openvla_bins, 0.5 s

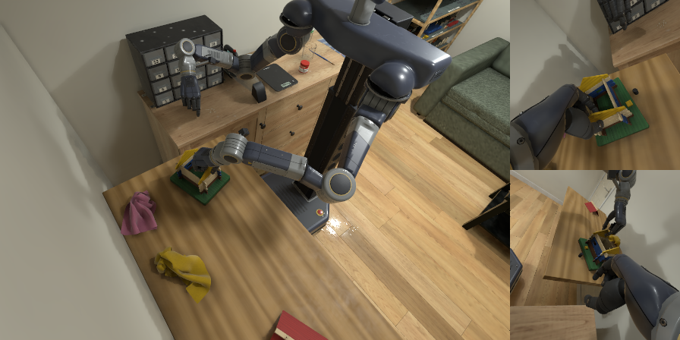R -243 -252 1097, -4 69 72, 24 71 -67, 21, tips 15 22 124, 15 72 126, 6 43 74, -10 40 66, -21 39 60. L -165 -3 936, -8 57 81, 86 46 -24, 6, tips 15 -32 124, 15 -62 125, 7 -44 74, -10 -40 66, -22 -39 59. Base. Camera 904, 8 -57 -82

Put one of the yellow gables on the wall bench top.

128 128 128 128 128 128 55 128 128 128 128 128 128 128 128 128 128 128 128 128 128 128 128 128 128 128 128 128 0 127 123 128 128 134 128 128 128 128 128 128 128 128 128 128 128 128 128
